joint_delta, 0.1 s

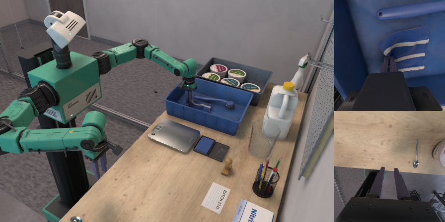R joints 112 64 -104 93 -79 97 29, 429 -241 1038, -4 0 -100, 0 -100 0, 27. L joints 100 80 -106 97 90 -80 109, 460 446 936, 7 0 -100, 100 4 7, 4. Torso joints 764. Camera 936 -700 1807, -38 71 -60, 87 49 3

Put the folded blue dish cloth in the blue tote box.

L491523496540481525520496
